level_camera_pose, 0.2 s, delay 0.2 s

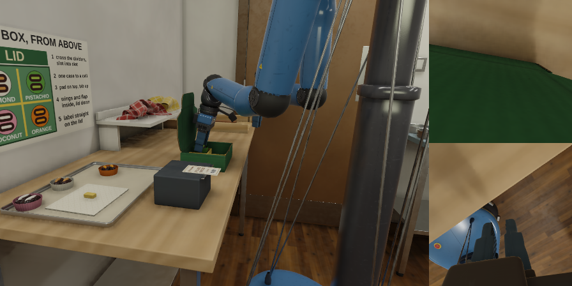R 201 220 1251, -7 100 5, 58 0 81, 14. L -44 254 960, -20 98 4, 19 0 98, 54. Base. Camera 1100, 1 24 97, 100 -3 0
R550555563493600505558500581014 L489564490480598504519500598054 B500500500

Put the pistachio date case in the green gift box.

L489565489480598504519500598052
